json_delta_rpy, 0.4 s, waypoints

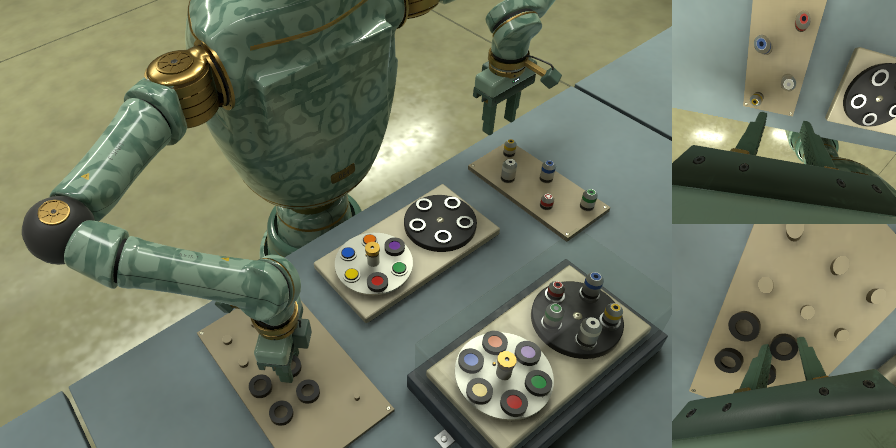R 437 -319 874, 0 1 -100, -71 71 0, 37. L 316 261 985, -1 0 -100, 0 -100 0, 47. Camera 936 -494 1764, -58 34 -74, 58 81 -8

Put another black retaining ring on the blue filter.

{"right": {"position": {"x": -0.4, "y": 0.1, "z": 3.3}, "grip": 0.27}}
